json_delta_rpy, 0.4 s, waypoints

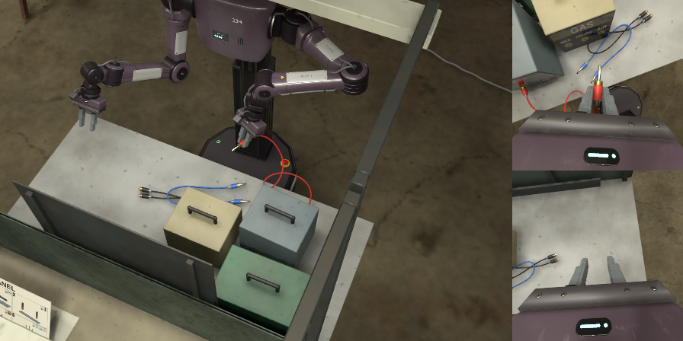R 545 -403 266, 50 -4 -86, -7 -100 1, 36. L 407 157 266, 31 -17 -94, -48 -88 0, 17. Base. Camera 1553 636 2046, -50 -19 -85, -36 93 0

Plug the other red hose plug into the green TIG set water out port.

{"right": {"position": {"x": -0.3, "y": 0.3, "z": -0.2}}, "left": {"position": {"x": 1.9, "y": 85.1, "z": 10.8}, "rotation": {"roll": 0.1, "pitch": 0.6, "yaw": 13.6}, "grip": 0.00}, "base": {"forward": 0.0, "left": 0.2, "turn_left": 0.0}}
